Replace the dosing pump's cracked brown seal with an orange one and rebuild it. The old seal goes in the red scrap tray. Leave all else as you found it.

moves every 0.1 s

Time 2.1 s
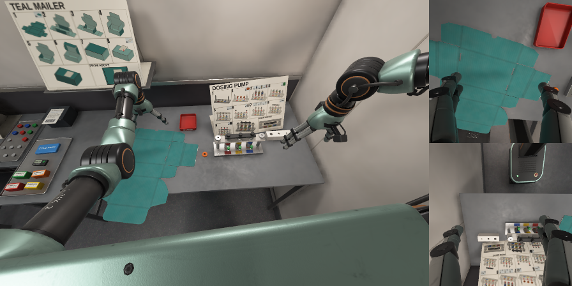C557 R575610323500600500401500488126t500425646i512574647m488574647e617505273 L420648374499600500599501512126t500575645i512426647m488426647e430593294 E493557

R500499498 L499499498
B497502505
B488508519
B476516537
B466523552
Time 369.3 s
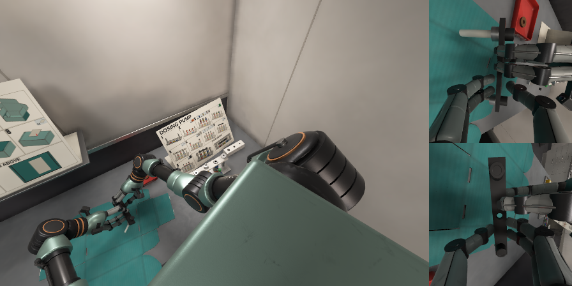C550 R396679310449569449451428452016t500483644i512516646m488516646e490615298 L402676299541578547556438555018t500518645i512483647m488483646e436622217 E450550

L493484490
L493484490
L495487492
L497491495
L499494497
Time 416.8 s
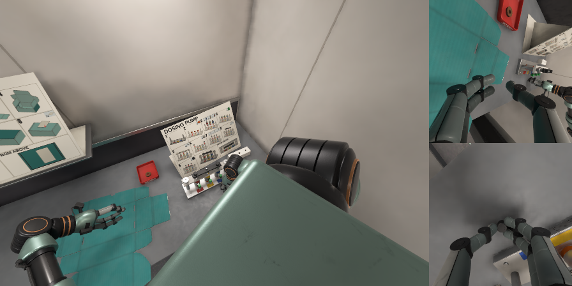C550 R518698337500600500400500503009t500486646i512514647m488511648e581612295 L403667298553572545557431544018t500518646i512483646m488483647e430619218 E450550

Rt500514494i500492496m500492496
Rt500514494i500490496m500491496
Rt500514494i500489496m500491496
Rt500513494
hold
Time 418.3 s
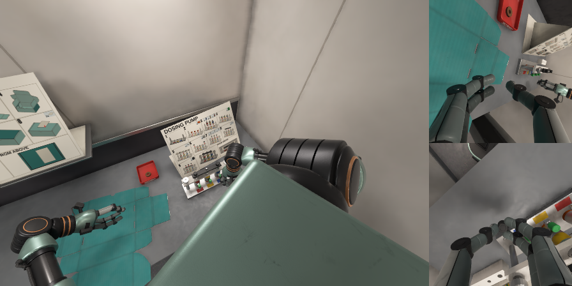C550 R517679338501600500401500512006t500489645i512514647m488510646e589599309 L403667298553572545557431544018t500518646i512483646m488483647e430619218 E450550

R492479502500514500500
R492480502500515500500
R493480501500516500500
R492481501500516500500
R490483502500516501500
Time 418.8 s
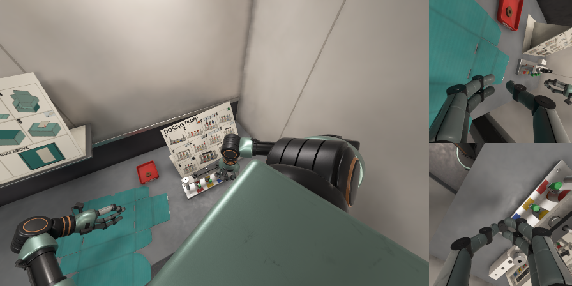C550 R513669340501600500408501540006t500489645i512514647m488510646e588594317 L403667298553572545557431544018t500518646i512483646m488483647e430619218 E450550

R488483502500518501500
R486484504500519500500
R483487506500520500500
R481491508500520500500
R479494508500520500500
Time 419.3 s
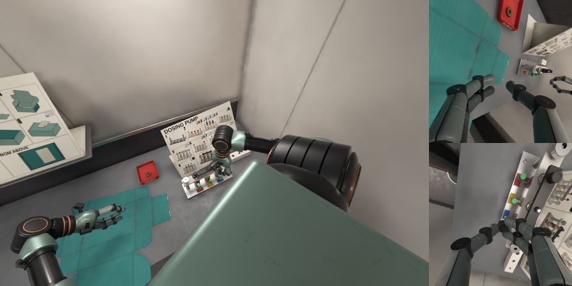C550 R505662343500600500429500570006t500489645i512514647m488510646e580602317 L403667298553572545557431544018t500518646i512483646m488483647e430619218 E450550

R478497509500519500500
R476498511501518500500
R475499511501516500500i500488495m500493497
R479502507500510500500
R483504505500505500500
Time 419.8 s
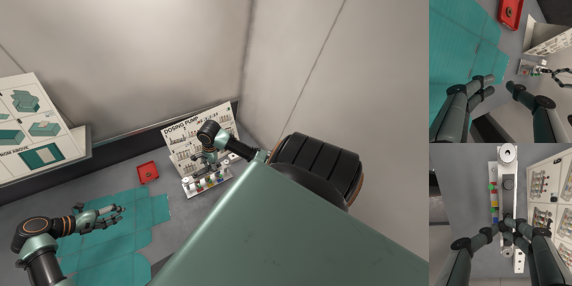C550 R492662349500600499453501588006t500489645i512514647m488510646e561618311 L403667298553572545557431544018t500518646i512483646m488483647e430619218 E450550

R491503502
R497502500
R499502500
hold
hold
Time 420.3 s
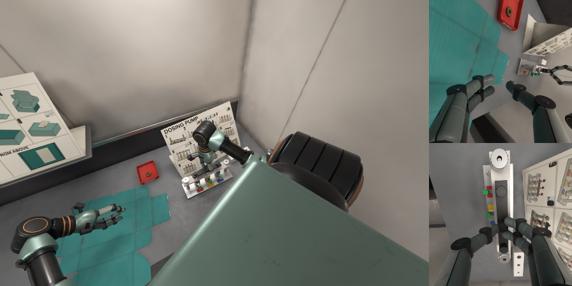C550 R489663350500600500454500589006t500489645i512514647m488510646e556620310 L403667298553572545557431544018t500518646i512483646m488483647e430620218 E450550

hold
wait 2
R501499499i500489496m500491496
R502499500
R502500500
R501501499
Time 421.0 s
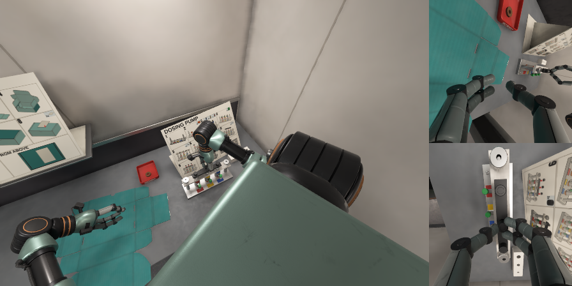C550 R490664351500600500454500589005t500489645i512515647m488509646e557620310 L403667298553572545557431544018t500518646i512483646m488483647e430619218 E450550

R500502499
R500502499
R500501498
R501501498
R501501499
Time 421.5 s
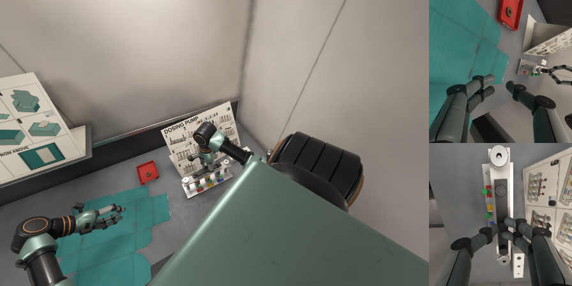C550 R490665351500600500454500589005t500489645i512515647m488509646e557621309 L403667298553572545557431544018t500518646i512483646m488483647e430619218 E450550

R501501499
R500501499
R500502499
R500501499
R500501498
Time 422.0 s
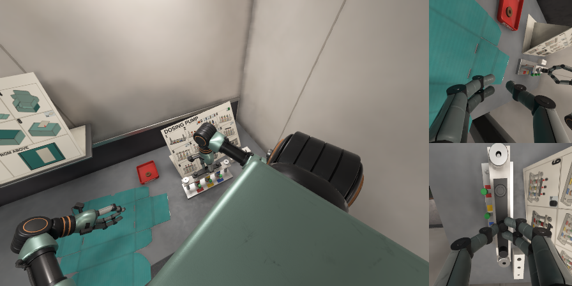C550 R490666351500600500454500589005t500489645i512515647m488509646e556621309 L403667298553572545557431544018t500518646i512483646m488483647e430619218 E450550

R501501498
R501501499
hold
R500501499
hold
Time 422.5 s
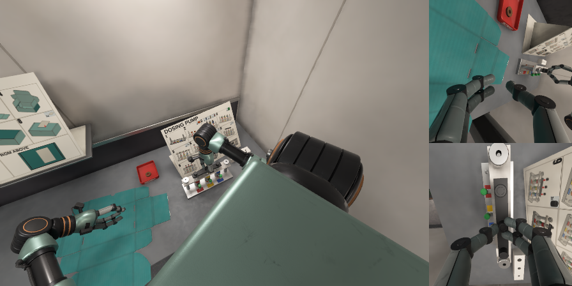C550 R489667351500600500454500589005t500489645i512515647m488509645e556621308 L403667298553572545557431544018t500518646i512483646m488483647e430619218 E450550

R501502499
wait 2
R501501499
R501500499
hold
R501499499
R501498499
R500498499
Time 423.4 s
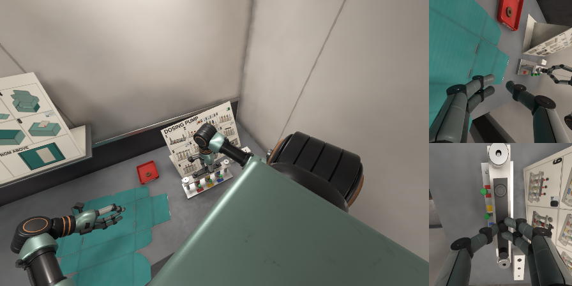C550 R490667351500600500454500589005t500489645i512515647m488509645e556621308 L403667298553572545557431544018t500518646i512483646m488483647e430619218 E450550

R500497499
R500496498
hold
hold
hold
R501499499
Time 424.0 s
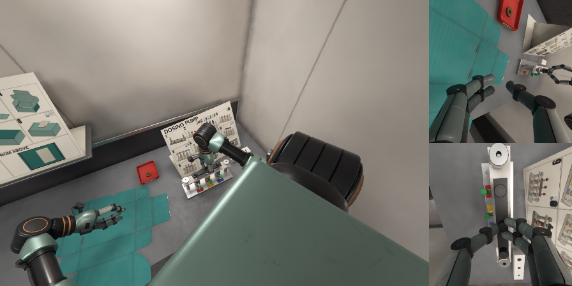C550 R489667351500600500454500589005t500489645i512515647m488509645e556621308 L403667298553572545557431544018t500518646i512483646m488483647e430619218 E450550

R501500499
R501500499
R501500498
R501501499
R501501499
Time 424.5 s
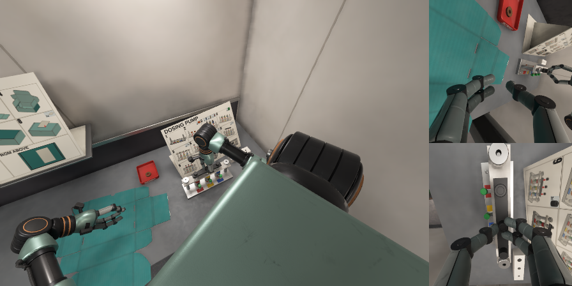C550 R490667351500600500454500589005t500489645i512515647m488509645e556621308 L403667298553572545557431544018t500518646i512483646m488483647e430620218 E450550

hold
hold
R501502499t500506497i500494498m500496499 L500499499t500509500i500492500m500492500
Rt500501500i500499500m500500501 L500498498t500517500i500483500m500484500
Rt500499500i500502500m500502500 L500498497t500516500m500484500
R501501499t500498500i500503500m500503500 L500499497
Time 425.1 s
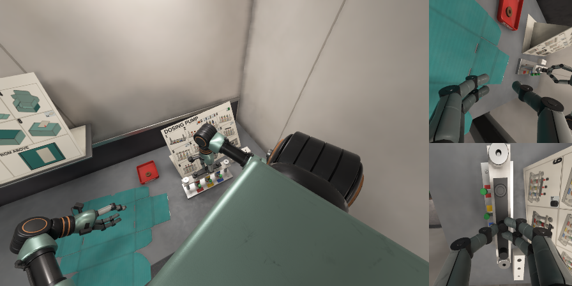C550 R489667351499600500454500589006t500489645i512514646m488509646e556621308 L403667298553572545557431544044t500532646i512470647m488470647e430620218 E450550

R501500499t500496500i500505501m500505500 L499498497
R500497498t500490500i500510501m500510500 L499497496
R500483498t500483500i500520500m500521500 L499498495
R501469496501500500500t500480500i500521500m500523501 L500499495
R507468486504500501500t500486500i500511500m500516501 L500498496
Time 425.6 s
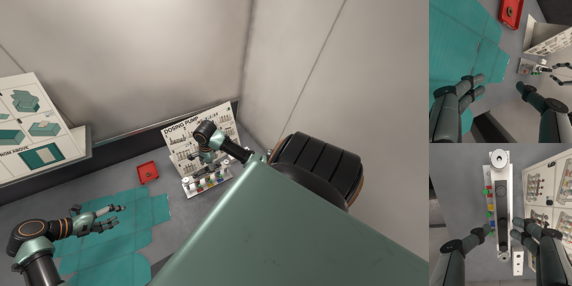C550 R490661350500600500454499589040t500472646i512532647m488528646e558619311 L402666296553572545557431544053t500536646i512466646m488465647e430620216 E450550

R515476472507500503500i500503500m500507501
R521486461506499503500 L501498497
R524493457503499502500 L501498496
R520497462
R514497469498500499500 L499499498
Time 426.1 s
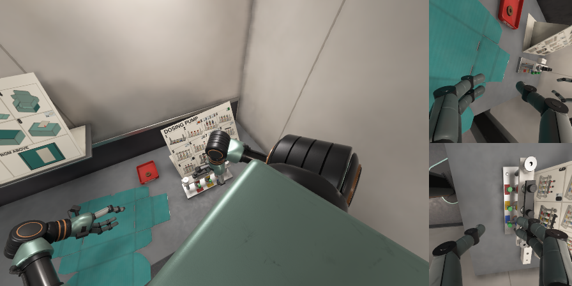C550 R499654332496600509453490588053t500465645i512535647m488535647e576612306 L402665295553572545557431544053t500536646i512466646m488465647e429620216 E450550

R509498480
R506499489498500499500
R504499494 L500499499
R502498496
hold
